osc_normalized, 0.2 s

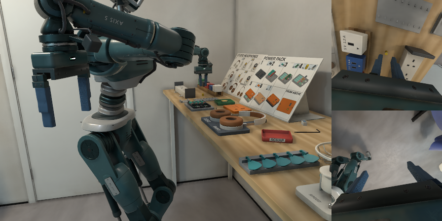R 164 -571 1075, 0 0 -100, 0 -100 0, 110. L 251 728 931, -1 -1 -100, -90 -44 1, 24. Base. Camera 499 -1011 1200, -28 93 -24, 96 27 -4

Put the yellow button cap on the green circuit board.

[0.000, 0.000, 0.000, 0.000, 0.000, 0.000, -1.00, -0.009, 0.019, -0.141, 0.000, 0.000, 0.000, 0.56, 0.000, 0.000, 0.000]
